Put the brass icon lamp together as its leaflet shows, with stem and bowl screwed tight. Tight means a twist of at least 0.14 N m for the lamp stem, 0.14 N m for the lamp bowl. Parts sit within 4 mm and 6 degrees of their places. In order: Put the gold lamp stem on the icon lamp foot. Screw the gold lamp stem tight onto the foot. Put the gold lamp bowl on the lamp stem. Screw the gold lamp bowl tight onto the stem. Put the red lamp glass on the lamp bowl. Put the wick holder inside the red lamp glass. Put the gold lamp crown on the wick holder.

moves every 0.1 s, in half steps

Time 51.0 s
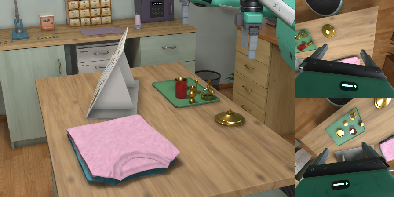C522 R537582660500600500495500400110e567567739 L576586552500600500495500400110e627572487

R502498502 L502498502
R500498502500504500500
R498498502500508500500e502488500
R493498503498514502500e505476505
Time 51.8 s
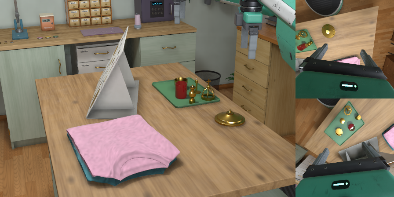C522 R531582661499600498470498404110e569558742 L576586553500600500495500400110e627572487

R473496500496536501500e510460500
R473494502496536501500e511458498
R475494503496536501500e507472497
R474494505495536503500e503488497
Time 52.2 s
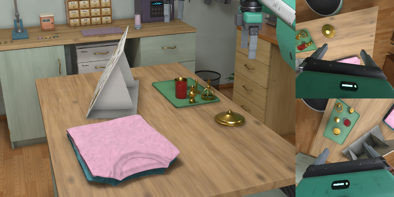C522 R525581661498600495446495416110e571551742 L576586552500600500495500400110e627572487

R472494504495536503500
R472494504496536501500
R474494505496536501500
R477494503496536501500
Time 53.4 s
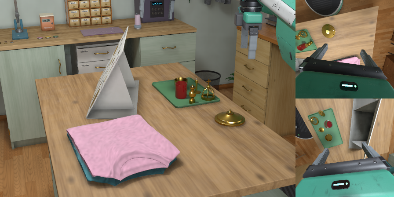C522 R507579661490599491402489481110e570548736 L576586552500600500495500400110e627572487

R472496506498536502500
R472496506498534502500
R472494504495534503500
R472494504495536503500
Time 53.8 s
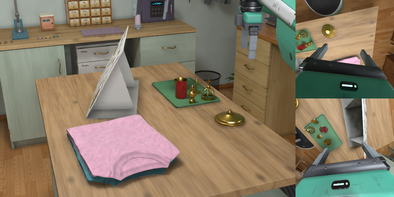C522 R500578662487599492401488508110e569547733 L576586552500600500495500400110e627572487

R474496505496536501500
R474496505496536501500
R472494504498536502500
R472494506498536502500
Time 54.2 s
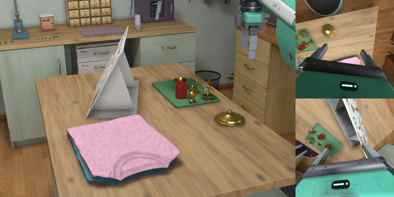C522 R494577663485599493407488534110e569547729 L576586553500600500495500400110e627572487

R474494505496534501500
R474494507495536503500
R474492505495536503500
R475494503498534502500
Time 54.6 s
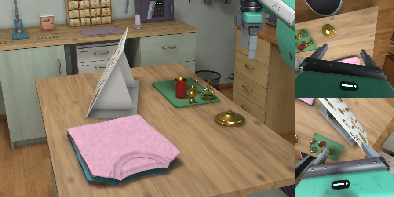C522 R489577663482598494418488555110e568546724 L576586553500600500495500400110e627572487

R476494505498536502500
R477496503496536501500
R477496503495536503500
R477498503496536501500
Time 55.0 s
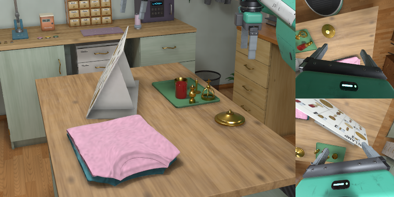C522 R483576664481598497435490576110e567546718 L576586552500600500495500400110e627572487

R476496505498536502500
R476496505498534502500
R478496506498532502500
R483496504496528501500
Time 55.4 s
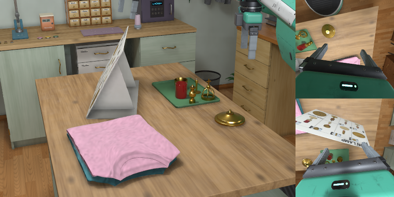C522 R477576664480598500459492591110e566546710 L576586552500600500495500400110e627572487

R485496505498524502500
R489496506500518502500
R493496503500514502500
hold
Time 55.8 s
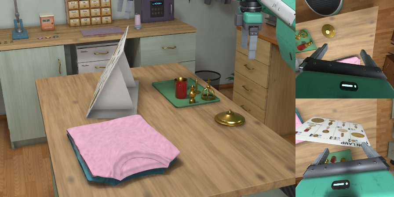C522 R474575664479598501471493595110e566546704 L576586552500600500495500400110e627572487

R502498502
hold
hold
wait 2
R505498503
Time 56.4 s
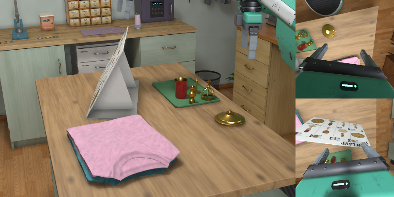C522 R473575664479598501471492595110e566546703 L576586552500600500495500400110e627572487

R507496506
R509496506
R507498504
hold
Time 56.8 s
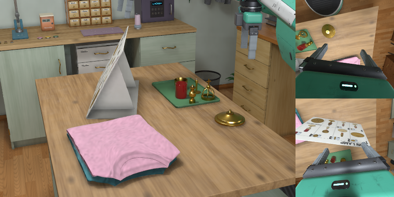C522 R474575665479598501471492595110e566546705 L576586553500600500495500400110e627572487

hold
R515500497500496500500
R529502490500492498494
R544506485501486496500
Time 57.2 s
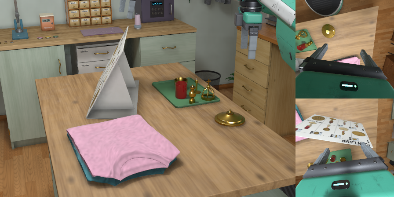C522 R476575664480598501468492595105e566545708 L576587552500600500495500400110e627572487

R558512478501480494493
R571514466501476494500
R579514456504472493494e504496529
R585516455504470491500e504496521 L504498501
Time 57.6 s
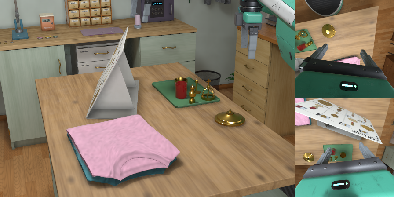C522 R490578656483599500452492587092e567545717 L576586553500600500495500400110e627572487

R587518457504468491493
R589520458502468490500
R589522458502470490494
R588528460502470490500
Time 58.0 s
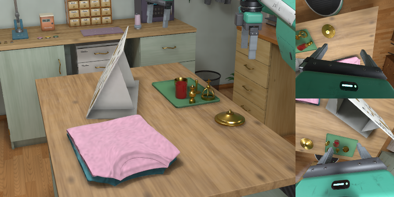C522 R508583647489599500433493574079e568545722 L576586552500600500495500400110e627572487

R582534462502468492492
R574546463501468494500
R565558465501470494493
R558566468501470494500
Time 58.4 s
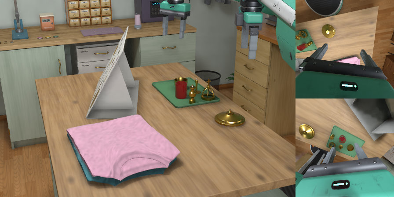C522 R525595638494600500416496554064e566549723 L576586552500600500495500400110e627572487

R556568469501468494492
R555568471501468494500
R553570475501470496492
R546574477499474496500
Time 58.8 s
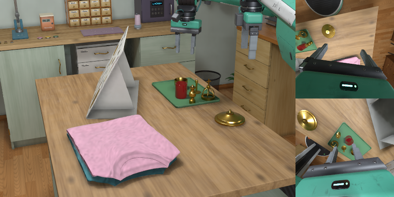C522 R536610631498600500406498534048e564557721 L576586552500600500495500400110e627572487

R539580480499478496500
R530578484500482498500
R525574489500488498500
R515564495
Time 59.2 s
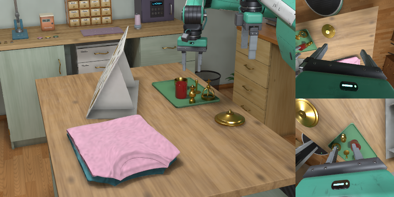C522 R542627628500600500403500523048e562566719 L576586552500600500495500400110e627572487

R506554499498498500500
R502540500
R502528500500500500500
R502514500
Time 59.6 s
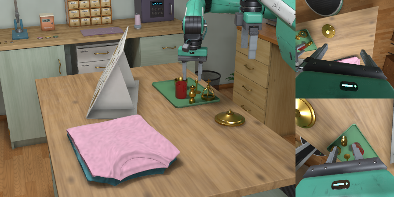C522 R542635628500600500403500522048e562572719 L576586552500600500495500400110e627572487

hold
hold
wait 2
R500498502
hold
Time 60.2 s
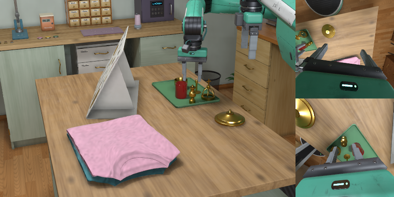C522 R542635628500600500403500523048e562572719 L576586552500600500495500400110e627572487

R500498500
hold
hold
hold
R503504503
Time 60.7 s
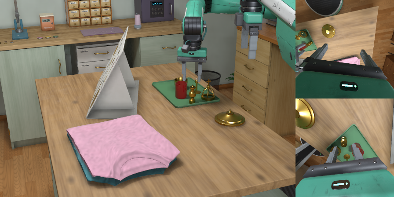C522 R542635628500600500403500523048e562572718 L576586552500600500495500400110e627572487

R503510503500500500497
R505520503
R507528504
R505534503e499512496
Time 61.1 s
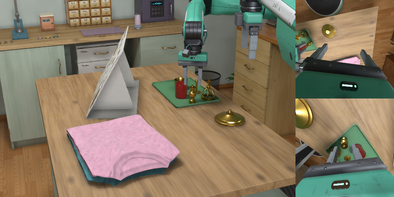C522 R543640628500600500403500522045e561574719 L576586552500600500495500400110e627572487

R502538500500500502500
R502540500
R502540500500500500497
R502534502
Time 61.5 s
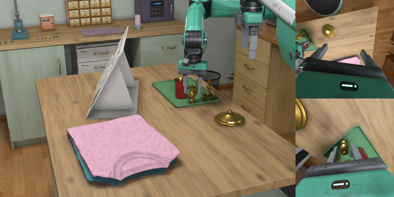C522 R543648628500600500403500523044e561578718 L576586552500600500495500400110e627572487

R502526502
R503518503
R503514503
hold
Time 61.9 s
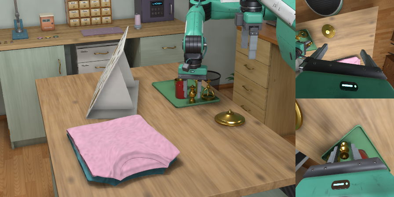C522 R543654628500600500403500523042e561581718 L576586552500600500495500400110e627572487

hold
hold
R502498500500500502497
R502500498500500502493
R502500498
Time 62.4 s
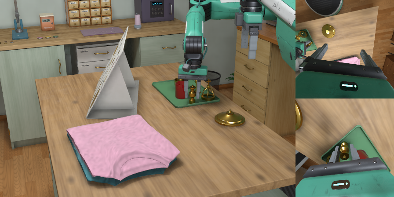C522 R543654628499600500403499523035e561581717 L576586552500600500495500400110e627572487

R502500498
hold
hold
hold
R502500502
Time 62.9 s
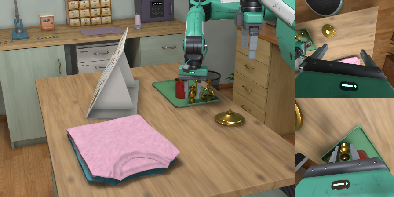C522 R543654627499600500403499523035e561581717 L576586552500600500495500400110e627572487

R502500502500500500495
hold
R502498502500500500490
hold
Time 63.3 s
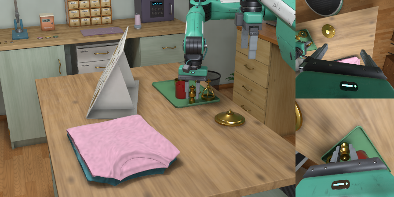C522 R543654627499600500403499522028e561581717 L576586552500600500495500400110e627572487

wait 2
L501504504502504502500
L502510509503508507494
L501518513506512510500
L501524515508514512494
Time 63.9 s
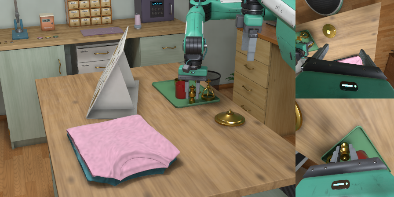C522 R543654627499600500403499522028e561581717 L576589554496600503490502401104e629573486

L502532517511518515500
L502538519512522519494
L502540519512524519500
L502540519512526519494
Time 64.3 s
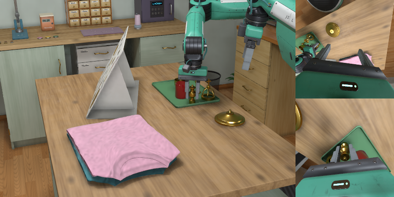C522 R543654627499600500403499523028e561581717 L575597557485598512474508404092e639576484

L502540521514526519500
L500540520514524519494
L502540521514524519500
L502540521512524521495
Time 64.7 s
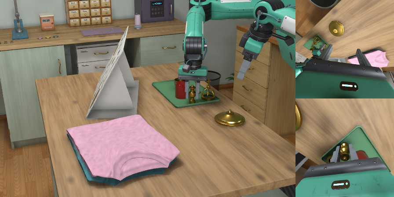C522 R543654627499600500403499523028e561581717 L575606561476594526455512412080e652577483

L504538521512524521500
L505536524514524519494
L505536526514524519500
L505538526512524519494
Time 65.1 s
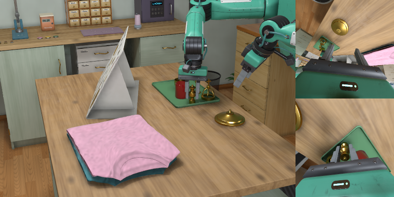C522 R543654627499600500403499523028e561581717 L576615566468586540438513423069e662577483

L503540525512524519500
L503542525512524519494
L505542524514524519500
L508540522514524519494e512506503
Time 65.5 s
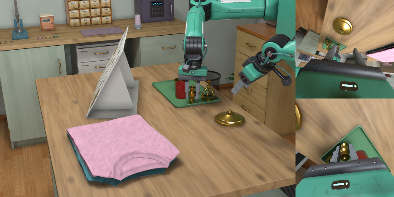C522 R543654627499600500403499523028e561581717 L576624571465577553423510436057e667576483

L506540522512524519500
L506540522512524519494
L506542522513524517500
L504542521511522517500
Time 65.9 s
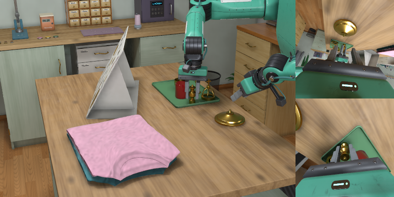C522 R543654627499600500403499523028e561581717 L577632575466568565414505450045e667577483

L500548520508516512500
L500552520505508507500
L498552520501504504500
L496548520
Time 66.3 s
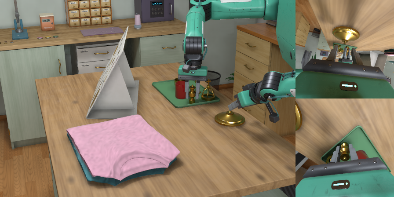C522 R543654627499600500403499523028e561581717 L576645579468561572409500459045e660578483

L497540516
L498528508
L501512504
L502502502
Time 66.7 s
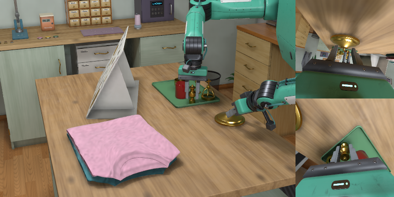C522 R543654627500600500403499523028e561581717 L575651581468561572409500459045e654579483

hold
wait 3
L503496503
hold
hold
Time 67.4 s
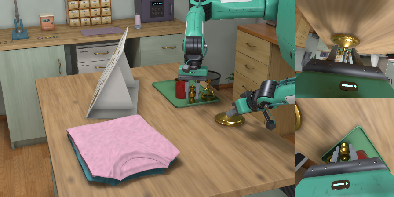C522 R543654627499600500403499523028e561581717 L575651581468562572409500459045e654579483

hold
L502500502
L503504503
L504508501
L504508499
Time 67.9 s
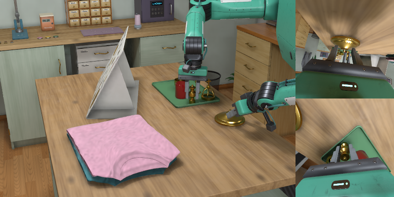C522 R543654627499600500403499523028e561581717 L576653581468562572409500459045e653579483

L502506500
L502504500
L502502500
L502502500
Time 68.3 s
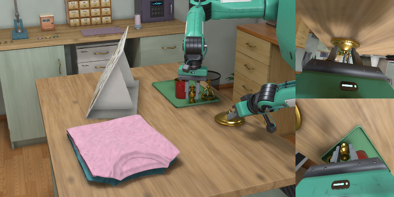C522 R543654627499600500403499523028e561581717 L576654581468562572409500459045e653579483

L502502500
L502502500
L502502500
hold
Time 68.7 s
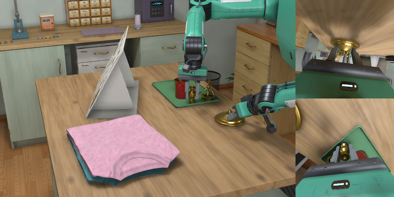C522 R543654627499600500403499523028e561581717 L576654581468561572409500459045e653579483

L502498502
hold
hold
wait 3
L502500500
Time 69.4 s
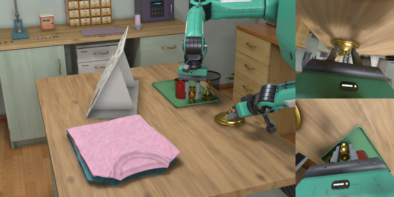C522 R543654627499600500403499523028e561581717 L576654581468562572409500459045e653579483

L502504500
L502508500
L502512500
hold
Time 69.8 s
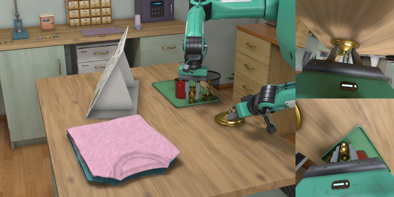C522 R543654628499600500403499523028e561581717 L576654581467561572409500459045e653579483

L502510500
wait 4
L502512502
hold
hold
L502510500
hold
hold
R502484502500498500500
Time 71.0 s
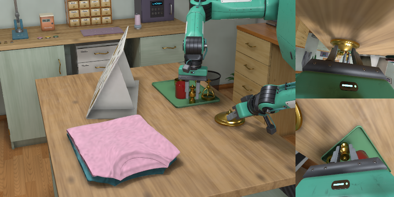C522 R543654627499600500403499522028e561581717 L576654581467561572409500459045e653579483

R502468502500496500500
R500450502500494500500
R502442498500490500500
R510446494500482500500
